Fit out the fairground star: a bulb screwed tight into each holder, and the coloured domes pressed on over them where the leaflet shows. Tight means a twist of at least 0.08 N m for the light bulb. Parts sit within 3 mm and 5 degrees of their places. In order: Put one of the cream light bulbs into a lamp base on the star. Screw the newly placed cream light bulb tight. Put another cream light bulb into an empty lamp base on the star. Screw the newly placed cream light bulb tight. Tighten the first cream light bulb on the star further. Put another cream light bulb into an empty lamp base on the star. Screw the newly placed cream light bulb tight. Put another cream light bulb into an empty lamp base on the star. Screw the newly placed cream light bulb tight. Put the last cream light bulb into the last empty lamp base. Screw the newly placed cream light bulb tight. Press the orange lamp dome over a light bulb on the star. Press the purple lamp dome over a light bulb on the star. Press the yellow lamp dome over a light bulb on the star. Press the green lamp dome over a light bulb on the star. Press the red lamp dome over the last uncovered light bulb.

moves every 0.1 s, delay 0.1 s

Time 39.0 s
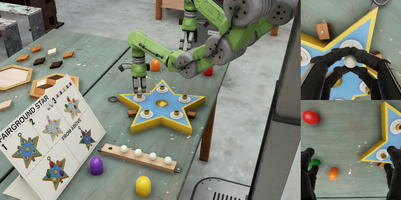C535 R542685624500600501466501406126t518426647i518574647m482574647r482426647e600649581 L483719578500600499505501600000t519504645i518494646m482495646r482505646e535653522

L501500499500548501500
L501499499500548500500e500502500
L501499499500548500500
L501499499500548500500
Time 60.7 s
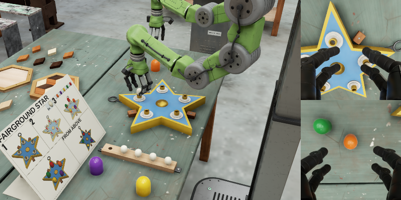C535 R504698665500600501466501406082t518451647i518549647m482549647r482451647e562642614 L482703552500600501416500555039t518527646i518472646m482472647r482527646e543656505

L493500461499472500500t500497499i500505499m500505499r500495499
L493500460499471500500t500492498i500512497m500511497r500488497
L493500461499471499500t500499500i500502500m500502500r500498500
L493500462500471499500t500495500i500507499m500507499r500493499
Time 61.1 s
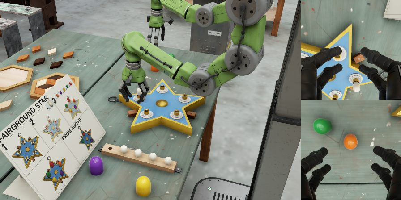C535 R504698665500600501466501406082t518451647i518549647m482549647r482451647e562642614 L479703536500600500401500513024t518521645i518480645m482481645r482519645e545658498

L493500462499471500500t500503502i500495502m500495502r500506502
L493500462499472500500i500497501m500497501r500503501
L493500462499472500500
L493501461499471500500t500501500i500498501r500502501
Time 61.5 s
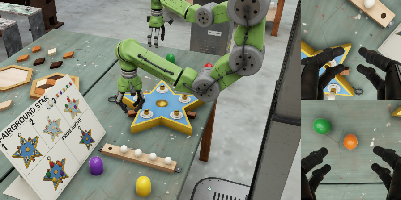C535 R504698665500600501466501406082t518451647i518549647m482549647r482451647e562642614 L475703517500600500406501465028t518523647i518478646m482478646r482522646e546660494

L493503461500471500500
L494507463500471500500
L494512464499471500500
L494518468499472500500
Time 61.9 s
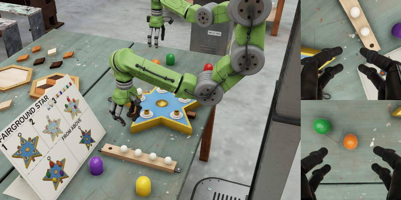C535 R504698665500600501466501406082t518451647i518549647m482549647r482451647e562642614 L472706503501600501427501431030t518523646i518477647m482478646r482523647e546661490

L496525475499473500500
L498531482499475501500
L499532490500482501500
L500530496500489501500
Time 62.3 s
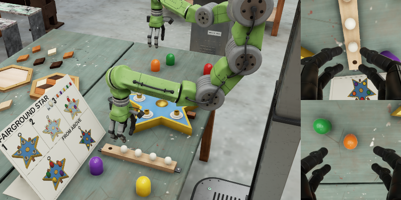C535 R504698665500600501466501406082t518451647i518549647m482549647r482451647e562642614 L470718493501600500459501409030t518523646i518477647m482478646r482523647e547664488

L501525499
L501520500500499501500
L501513501
L501507500
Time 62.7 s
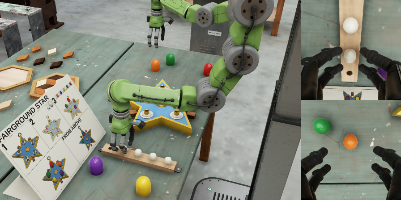C535 R504698665500600501466501406082t518451647i518549647m482549647r482451647e562642614 L470729492501600500466501406030t518523646i518477647m482478646r482523647e547665488

L500503500
hold
hold
hold
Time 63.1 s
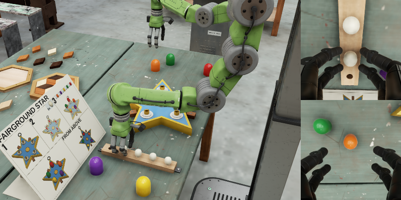C535 R504698665500600501466501406082t518451647i518549647m482549647r482451647e562642614 L470730493500600500466500406030t518523646i518477647m482478646r482523647e547665488

hold
L502500500t500498500i500503500m500502500r500497500
L502500501i500503499r500497499
Lt500493498i500511496m500510497r500489496
Lt500496500i500504500m500503500r500495500
Lt500496501i500503501m500503501
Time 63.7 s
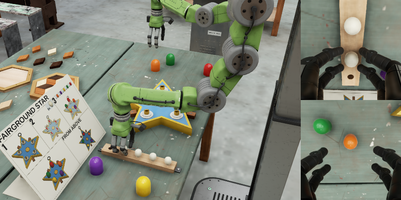C535 R504698665500600501466501406082t518451647i518549647m482549647r482451647e562642614 L470730493500600500465500406017t518518645i518484645m482484645r482515645e548665488

Lt500498501i500501502m500501502r500499502
Lt500496501i500503501m500503501r500496501
Lt500495500i500505500m500505500r500495500
Lt500495500i500505500m500505500r500495500
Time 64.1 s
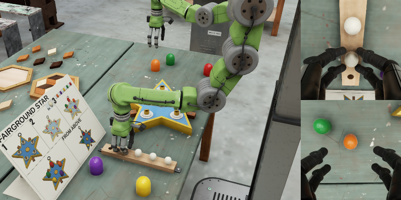C535 R504698665500600501466501406082t518451647i518549647m482549647r482451647e562642614 L470730493500600500465500406013t518515647i518485647m482485647r482514647e548665488

Lt500494500i500505500m500505500r500494500
Lt500495500i500505500m500505500r500495500
Lt500495500i500505500m500505500r500494500
Lt500495500i500505500m500505500r500495500
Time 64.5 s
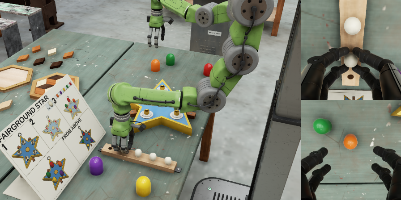C535 R504698665500600501466501406082t518451647i518549647m482549647r482451647e562642614 L470730493500600500465500406001t518508647i518491647m482490647r482508647e548665488

Lt500497498i500504498m500504498r500495498
Lt500490495i500514493m500514493r500486493
Lt500484492i500523488m500523488r500477487
Lt500482491i500525486m500525486r500475485
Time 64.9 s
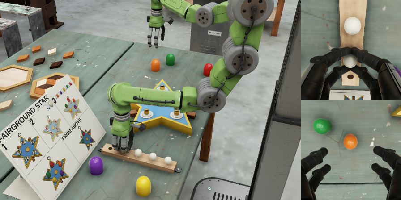C535 R504698665500600501466501406082t518451647i518549647m482549647r482451647e562642614 L470730493500600500465500406000t519505646i518494646m482493646r482505646e548665488

Lr500476486
hold
hold
L501498499
L501495499
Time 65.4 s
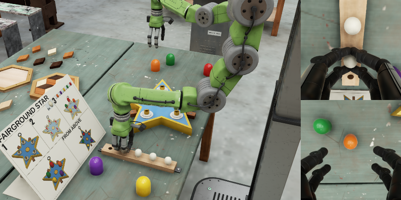C535 R504698665500600501466501406082t518451647i518549647m482549647r482451647e562642614 L470730493500600500465500406000t519504646i518494646m482494646r482505646e548665488

L501490500
L501486500
L501481500500499500500
L502477500
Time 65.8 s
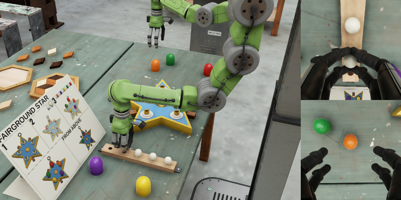C535 R504698665500600501466501406082t518451647i518549647m482549647r482451647e562642614 L470724493500600500466500406000t519504646i518494646m482494646r482505646e548665488

L502472503500498500500
L504468506500495499500
L507469513500492499500
L508471520500490500500
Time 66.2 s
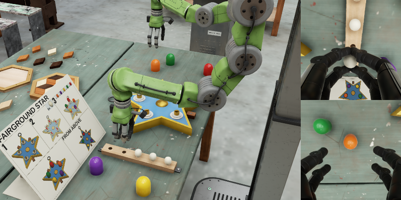C535 R504698665500600501466501406082t518451647i518549647m482549647r482451647e562642614 L471712495500600500471500404000t519504646i518494646m482494646r482505646e548663489

L511477527500488499500
L513484533500487499500
L514491535500488499500
L514496535500488499500
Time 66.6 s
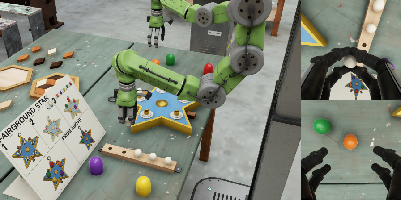C535 R504698665500600501466501406082t518451647i518549647m482549647r482451647e562642614 L477704510500600500491500400000t519504646i518494646m482494646r482505646e549663491

L514498536501488500500
L514499536501488500500
L514499536501487500500
L515500535501487500500
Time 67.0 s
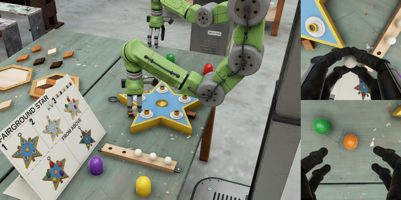C535 R504698665500600501466501406082t518451647i518549647m482549647r482451647e562642614 L482703524500600500508500400000t519504646i518494646m482494646r482505646e550663495

L514500535501488500500
L514499535501488500500
L515499535501488499500
L515499535501488499500
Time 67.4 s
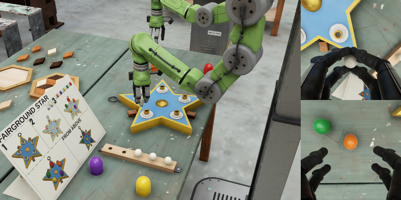C535 R504698665500600501466501406082t518451647i518549647m482549647r482451647e562642614 L488703540500600500527500404000t519504646i518494646m482494646r482505646e550664499

L515499535501488500500
L515499535501488500500
L515499535501488500500
L514499535501487500500
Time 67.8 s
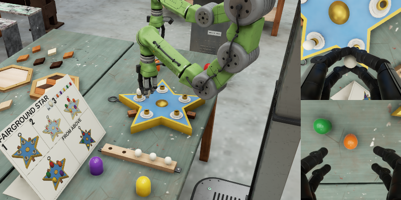C535 R504698665500600501466501406082t518451647i518549647m482549647r482451647e562642614 L495703558500600500546500411000t519504646i518494646m482494646r482505646e548663506

L514499535501487500500
L515498534501488500500
L515499534501488500500
L515500534501488500500
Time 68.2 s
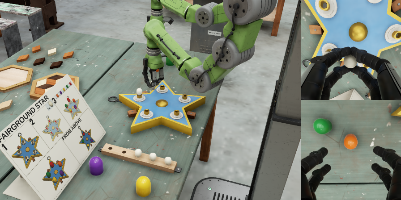C535 R504698665500600501466501406082t518451647i518549647m482549647r482451647e562642614 L500703572500600500560500420000t519504646i518494646m482494646r482505646e547661515

L514501534501488500500
L514503534501488500500
L513506532501489500500
L512510528501491500500
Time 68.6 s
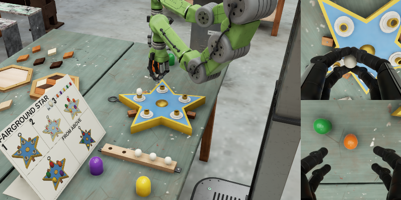C535 R504698665500600501466501406082t518451647i518549647m482549647r482451647e562642614 L506705588500600500574500433000t519504646i518494646m482494646r482505646e546657524

L509514520501494500500
L506516513501497500500
L503516506
L501514500501499500500
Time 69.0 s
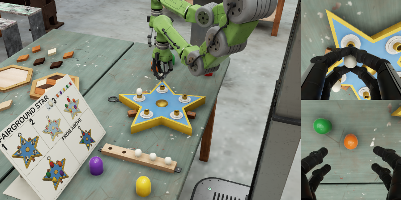C535 R504698665500600501466501406082t518451647i518549647m482549647r482451647e562642614 L510711597501600499579499439000t519504646i518494646m482494646r482505646e546655529

L500510498
L500506498
L500502498
hold
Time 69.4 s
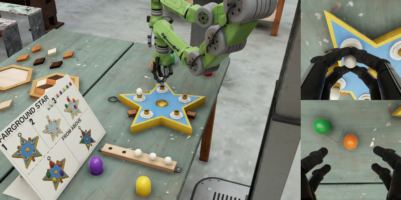C535 R504698665500600501466501406082t518451647i518549647m482549647r482451647e562642614 L510715597500600500580499439000t519504646i518494646m482494646r482505646e546655528

hold
L501499499
hold
L501500498
L501501498
L501502499500499501500
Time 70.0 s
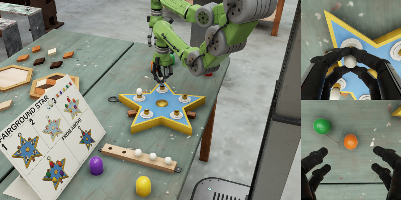C535 R504698665500600501466501406082t518451647i518549647m482549647r482451647e562642614 L510716597500600500580500439000t519504646i518494646m482494646r482505646e546656528

L501502499
L501502499501499500500
hold
L500501498500499500500
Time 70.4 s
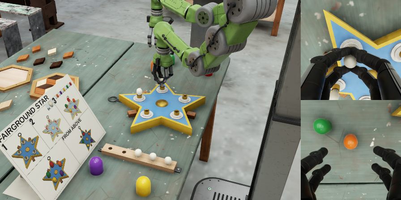C535 R504698665500600501466501406082t518451647i518549647m482549647r482451647e562642614 L510717597500600501580500441000t519504646i518494646m482494646r482505646e546656528

L501501498
L501500499500499500500
L502500499t500486493i500521489m500520490r500479489
L501500499
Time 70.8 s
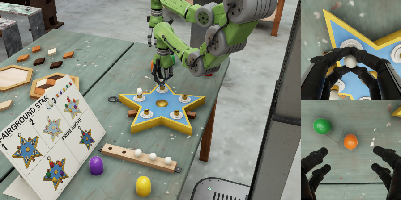C535 R504698665500600501466501406082t518451647i518549647m482549647r482451647e562642614 L510718597500600500581500442000t519504646i518494646m482495646r482505646e546656528

Lt500488494i500518491m500517492r500482491
hold
hold
L501500499500506500500
L501500499500514500500t500487493i500520490m500519490r500480489
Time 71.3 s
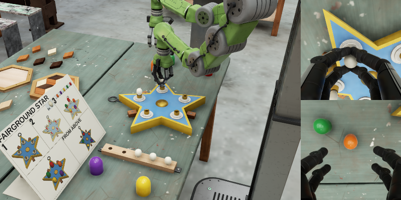C535 R504698665500600501466501406082t518451647i518549647m482549647r482451647e562642614 L510718597500600500579500439000t519504646i518494646m482494646r482505646e546656528

L501500499500526500500t500485492i500522488m500522488r500478487
L501500499500537500500t500483491i500525486m500524487r500475486
L501500499500545500500
L501500499500548500500
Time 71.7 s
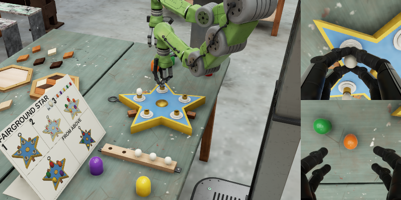C535 R504698665500600501466501406082t518451647i518549647m482549647r482451647e562642614 L510718597500600500538500408000t519504646i518494646m482495646r482505646e546656528

L501500499500549500500
L501500499500549500500
L501500498500549500500
L501500498500549500500
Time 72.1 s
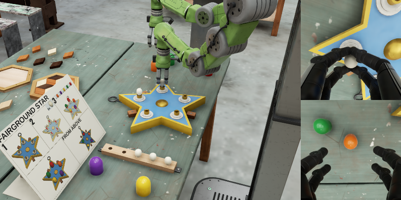C535 R504698665500600501466501406082t518451647i518549647m482549647r482451647e562642614 L510718597500600500475500403000t519504646i518494646m482495646r482505646e547656528

L500500499500549500500
L500500499500549500500
L501500499500549500500
L501499499500549500500
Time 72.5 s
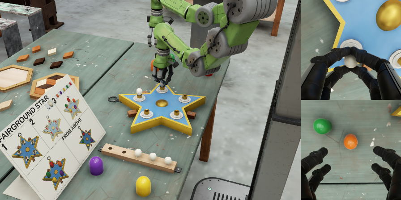C535 R504698665500600501466501406082t518451647i518549647m482549647r482451647e562642614 L511718597500600500411500455000t519504646i518494646m482495646r482505646e546656528

L501499499500549500500
L501500499500549500500
L500500499500549500500
L500499499500549500500
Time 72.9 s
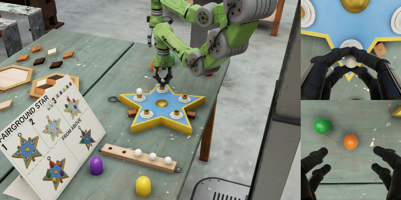C535 R504698665500600501466501406082t518451647i518549647m482549647r482451647e562642614 L511718597500600500404500527000t519504646i518494646m482495646r482505646e546655528

L501499499500549500500
L501500499500549500500
L501500499501549500500
L501500499501549500500
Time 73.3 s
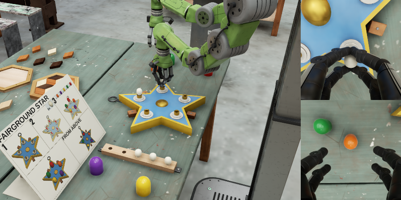C535 R504698665500600501466501406082t518451647i518549647m482549647r482451647e562642614 L511718596500600499440501580000t519504646i518494646m482495646r482505646e546655528

L501500499500549500500
L501500499500549500500
L501499499500549500500e499502501
L501500499500548500500
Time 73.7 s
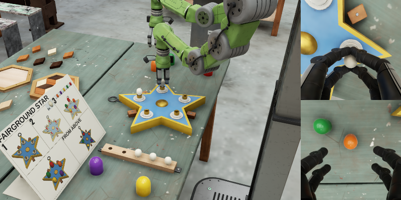C535 R504698665500600501466501406082t518451647i518549647m482549647r482451647e562642614 L511718596500600500510500600000t519504646i518494646m482495646r482505646e546654528

L501500499500549500500
L501500498501549500500
L501500499501549500500
L500500499500549500500
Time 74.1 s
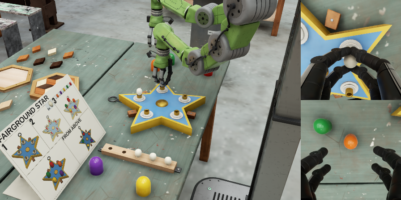C535 R504698665500600501466501406082t518451647i518549647m482549647r482451647e562643614 L510718596500600500581500559000t519504646i518494646m482495646r482505646e546654528

L500500499500547500500
L500500499500542500500
L501499499500531500500
L501500499500519500500
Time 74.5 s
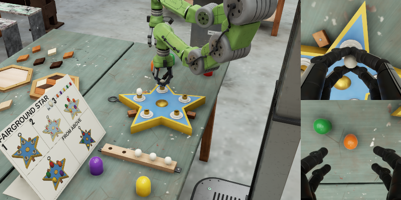C535 R504698665500600501466501406082t518451647i518549647m482549647r482451647e562643614 L510718596500600500600500506000t519504646i518494646m482495646r482505646e546654528

L500500499500509500500t499486493i500521489m500520489r500479488
Lt499488494i500519491m500518491r500481490
Lt499486493i500521489m500520489r500479488
Lt500488494i500519491m500518491r500481490
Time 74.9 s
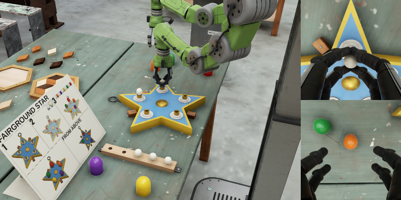C535 R504698665500600501466501406082t518451647i518549647m482549647r482451647e562643614 L510719596500600500600500494000t519504646i518494646m482495646r482505647e546653528

Lt500489494i500518491m500516491r500482491
Lt500495496i500511494m500509494r500490494
Lt500507499i500497498m500496498r500504498
Lt500514500i500488500m500487500r500514500
L501499499t500514501i500486501m500487501r500514501
Lm500489502r500513502
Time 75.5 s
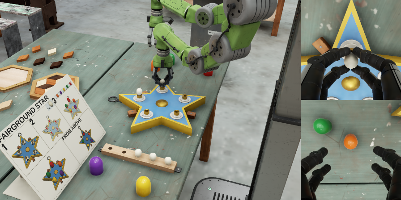C535 R504698665500600501466501406082t518451647i518549647m482549647r482451647e562643614 L510719596500600500600500494018t519518646i518484646m482484646r482516646e546653528

Lr500506501
Lr500502500
L501499498501499500500
L501499498501493500500
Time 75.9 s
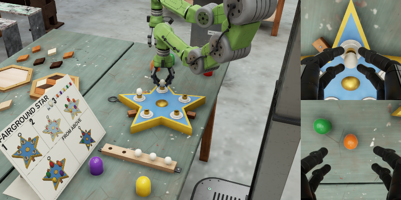C535 R504698665500600501466501406082t518451647i518549647m482549647r482451647e562643614 L510719596500600500600500495024t519520647i518480647m482480647r482520647e546654528

L500499499500485500500
L500499499500471500500
L501499499500458500500
L501500499500451500500
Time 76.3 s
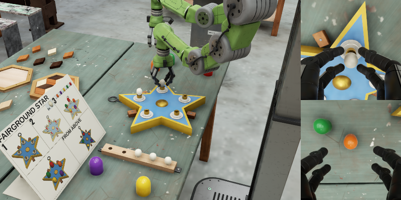C535 R504698665500600501466501406082t518451647i518549647m482549647r482451647e562643614 L510718596500600500589500545024t519520647i518480647m482480647r482520647e546654528

L501499499500449500500
L500499499500448500500
L500499498500449500500
L501499498500449500500
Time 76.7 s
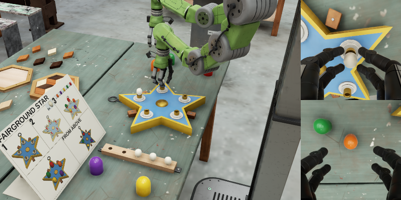C535 R504698665500600501466501406082t518451647i518549647m482549647r482451647e562643614 L510719596500600500541500591024t519520647i518480647m482480647r482520647e546654528

L501499499500448500500
L501499499500448500500
L501499498500449500500
L501499498500449500500
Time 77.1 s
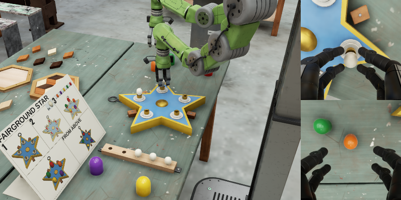C535 R504698665500600501466501406082t518451647i518549647m482549647r482451647e562643614 L511718596500600500464500593024t519520647i518480647m482480647r482520647e546655528

L500500499500448500500
L500500499499448500500
L501499499500448500500
L501499499500448500500
